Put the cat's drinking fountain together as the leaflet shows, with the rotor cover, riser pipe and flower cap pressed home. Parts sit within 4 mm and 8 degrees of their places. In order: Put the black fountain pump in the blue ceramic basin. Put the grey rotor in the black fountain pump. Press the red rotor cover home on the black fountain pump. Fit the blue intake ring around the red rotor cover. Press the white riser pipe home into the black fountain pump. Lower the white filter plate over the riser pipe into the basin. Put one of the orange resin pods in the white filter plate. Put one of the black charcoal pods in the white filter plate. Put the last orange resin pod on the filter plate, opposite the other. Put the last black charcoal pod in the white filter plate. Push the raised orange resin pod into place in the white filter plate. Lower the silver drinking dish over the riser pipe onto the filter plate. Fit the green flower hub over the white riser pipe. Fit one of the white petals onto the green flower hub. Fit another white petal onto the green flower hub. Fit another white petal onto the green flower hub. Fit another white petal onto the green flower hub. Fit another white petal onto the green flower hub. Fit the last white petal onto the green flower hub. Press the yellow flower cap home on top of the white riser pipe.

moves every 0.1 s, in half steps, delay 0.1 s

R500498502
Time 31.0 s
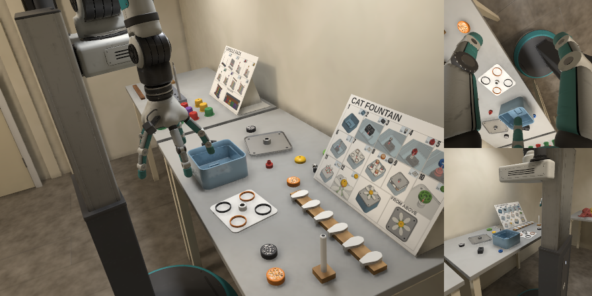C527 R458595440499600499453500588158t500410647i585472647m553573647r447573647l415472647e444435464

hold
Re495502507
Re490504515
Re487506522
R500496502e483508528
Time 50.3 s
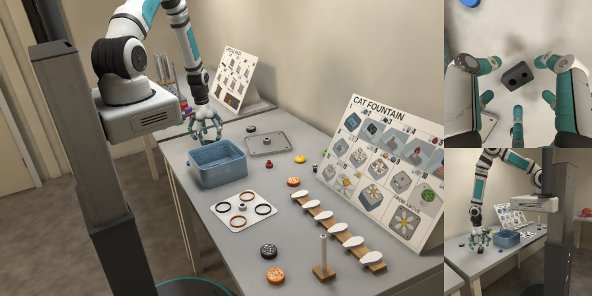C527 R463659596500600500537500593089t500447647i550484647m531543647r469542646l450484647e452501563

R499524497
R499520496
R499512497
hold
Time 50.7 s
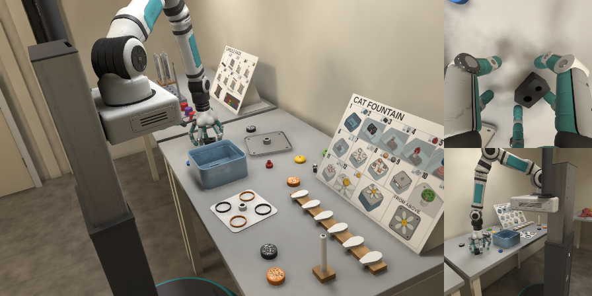C527 R463664596500600500538500593091t500447647i550484647m532544647r469542646l450484647e452505565

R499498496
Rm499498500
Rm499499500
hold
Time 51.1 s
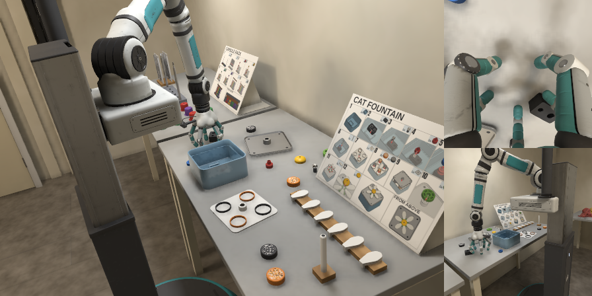C527 R463665596500600500538500593090t500447647i550484647m531543647r469543646l450484647e453505565

R499492497
R499474496
R499454496500502500500
R500440500500508500500
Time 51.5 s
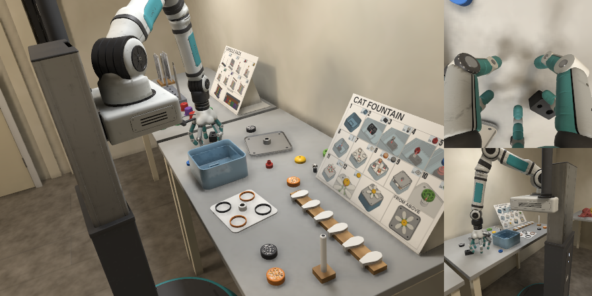C527 R463660596500600500538500592090t500447647i550484647m531543647r469543646l450484647e452501563

R501444504500518500500
R503466511500526500500
R504488514499530502500
R503498516500532500500
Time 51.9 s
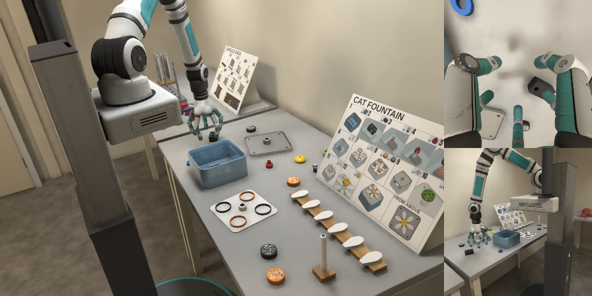C527 R464652598499600500554500584090t500447647i550484647m531543647r469543646l450484647e451496560

R503498516500534500500
R503496516500534500500
R505496516500532500500
R505496516500532500500
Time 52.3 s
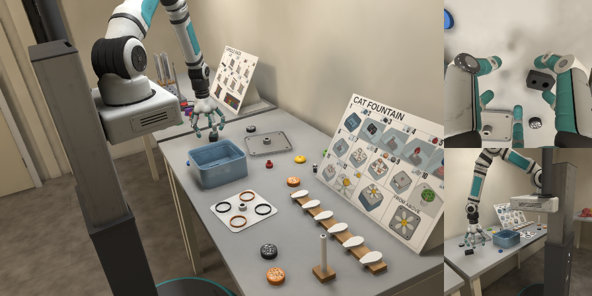C527 R465652602500600500571500570090t500447647i550484647m531543647r469543646l450484647e451496560

R503496516500532500500
R503498516500532500500
R504498514500534500500
R505496516500534500500
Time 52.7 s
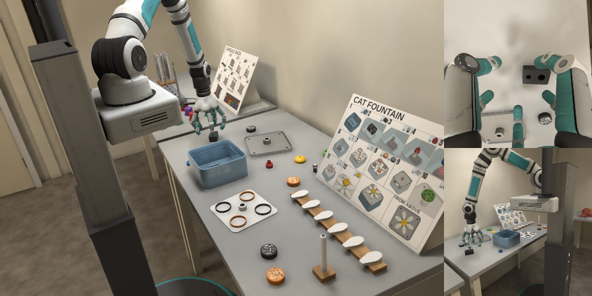C527 R466652606499600500588501547090t500447647i550484647m531543647r469543646l450484647e451498561

R503496516500532500500
R503496516500532500500
R503496516501534498500
R505496516501534498500
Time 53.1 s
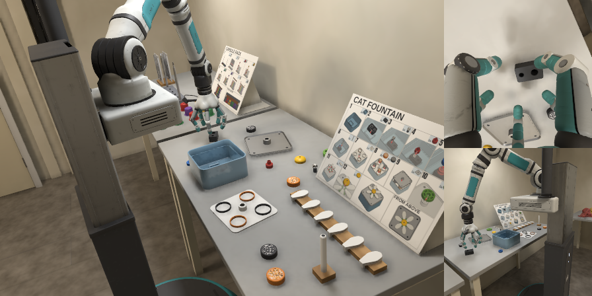C527 R467651610500600500597500524090t500447647i550484647m531543647r469543646l450484647e451500562

R505498516502532501500
R504498514502532501500
R504498514500530500500
R503502511500526500500
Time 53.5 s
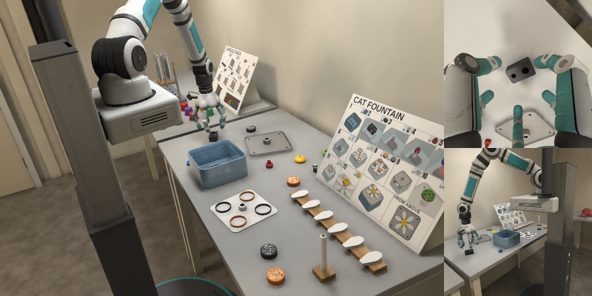C527 R468651614499600500600501499090t500447647i550484647m531543647r469543646l450484647e451501563

R501510509500520500500
R501518504500510500500
R500522500500504500500
hold
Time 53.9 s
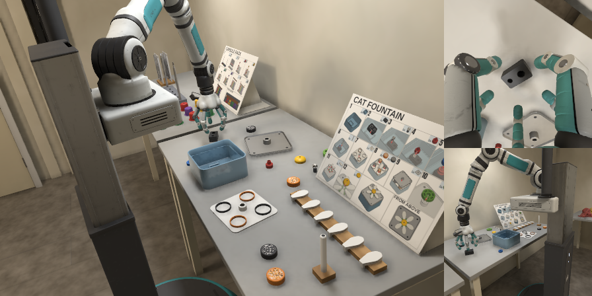C527 R468655616499600500599501489090t500447647i550484647m531543647r469543646l450484647e452505565

R499502497
hold
hold
R497508495
R494520492503500499500
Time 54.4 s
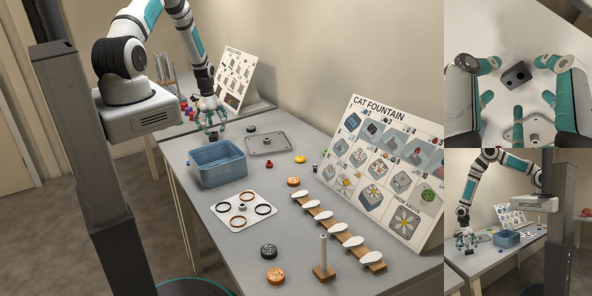C527 R468656615499600500599501489090t500447647i550484647m531543647r469543646l450484647e452506566

R496526492
R497526495
R499524497
R499516497
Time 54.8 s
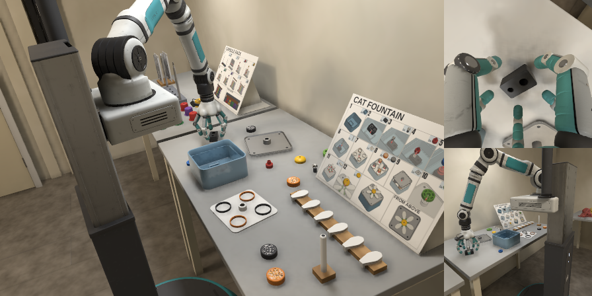C527 R468662615500600500599500489090t500447647i550484647m531543647r469543646l450484647e452510568

R499508497
hold
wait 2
Rt500504500i497501500m498497500r502497500l503501500
Rt500505500i495501500m497496500r503496500l505501500
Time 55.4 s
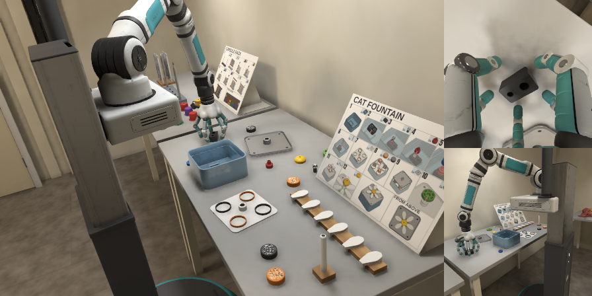C527 R468664615500600501599500489090t500447647i550484647m531543647r469543646l450484647e452511568

Rt500505500m497496500r503496500
Rt500506500i495502500m497496500r503496500l505502500
Rt500506500i495502500m497496500r503496500l505502500
Rt500506500i495502500m497496500r503496500l505502500
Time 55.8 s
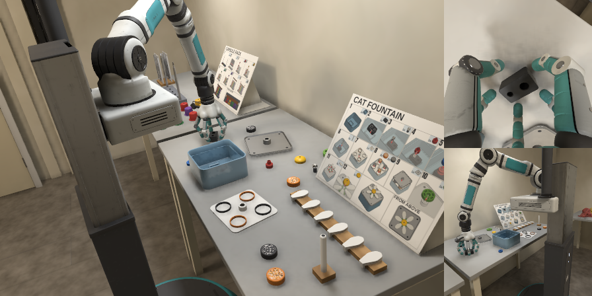C527 R468664615500600501599500489076t500455647i544486647m527537647r473537646l456486647e452511568

Rt500506500i495502500m497496500r503496500l505502500
Rt500506500i495502500m497496500r503496500l505502500
Rt500506500i495502500m497496500r503496500l505502500
Rt500506500i495501500m497496500r503496500l505501500
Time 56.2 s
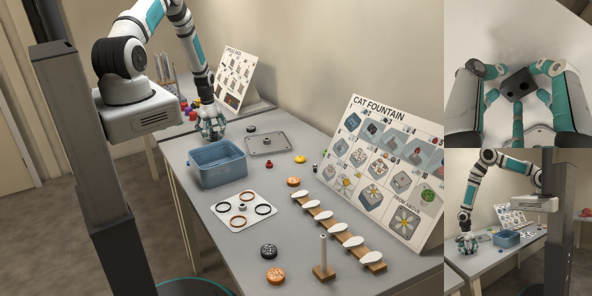C527 R468664615500600501599500489064t500462647i539488647m524533647r476533646l461488647e452511568

Rt500506500i495501500m497496500r503496500l505501500
Rt500506500i495501500m497496500r503496500l505501500
Rt500506500i499500500m497496500r503496500l501500500
Rt500506499m497496500r503496500
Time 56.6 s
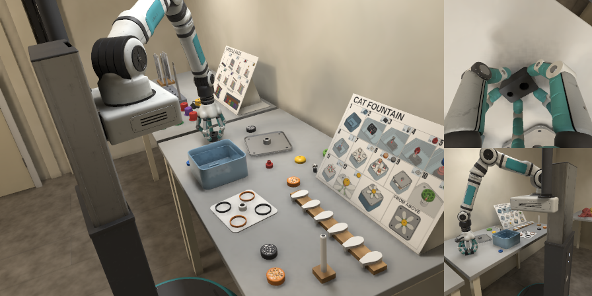C527 R468664615500600501599500489050t500470647i536488647m520528647r480528646l464488647e452511568

Rt500506500i500500499m497496500r503496500
Rt500505500m497496500r503496500
Rt500505500m497495500r503496500
Rt500501499i498501499m499498499r501499499l503501499
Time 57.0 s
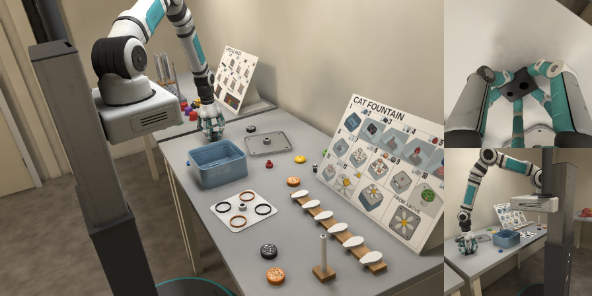C527 R468664615500600501599500489041t500476647i537488647m518525647r482525647l464488647e452511568

Rt500507497i489504497m494491496r505492496l512504496
Rt500513493i481506493m489485491r510485491l520507492
Rt500516491i476507490m486481488r513481489l524508489
Rm488481489
Rm490482490r511482490
